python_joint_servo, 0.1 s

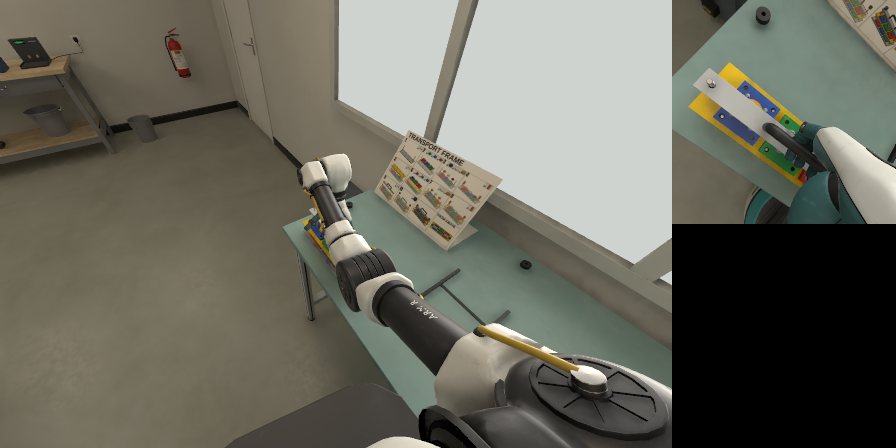R joints 50 0 53 1 -104 79, 594 -201 975, -13 61 -78, 15 -77 -62, 88, tips 16 -20 120, 23 81 105, 5 84 111, -13 79 106, -37 113 95. Torso joints 453. Base. Head -22 45. Camera 69 -34 1558, 65 -26 -71, -37 -93 0
arm.servo_j([0.877, -0.007, 0.925, 0.017, -1.811, 1.381])
arm.gripper.move(0.088)
arm.move_thumb(0.016, -0.020, 0.120)
arm.move_index(0.023, 0.081, 0.105)
arm.move_middle(0.005, 0.084, 0.111)
arm.move_ring(-0.013, 0.079, 0.106)
arm.move_little(-0.037, 0.113, 0.095)
torso.move(0.453)
base.move(0.000, 0.000, 0.000)
head.move(-0.383, 0.786)

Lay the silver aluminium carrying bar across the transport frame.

arm.servo_j([0.874, -0.006, 0.906, 0.016, -1.789, 1.380])
arm.move_thumb(0.015, -0.020, 0.120)
arm.move_index(0.023, 0.080, 0.105)
arm.move_middle(0.005, 0.085, 0.111)
